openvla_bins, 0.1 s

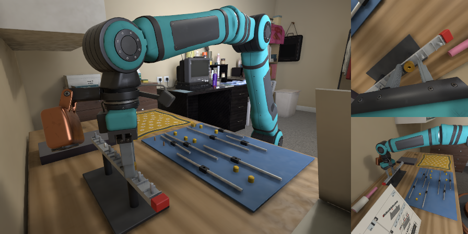R -93 97 379, 5 96 27, 20 26 -95, 41. Base. Camera 303, -3 -96 -27

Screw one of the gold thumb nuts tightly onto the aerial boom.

128 128 128 127 107 122 96 128 128 128
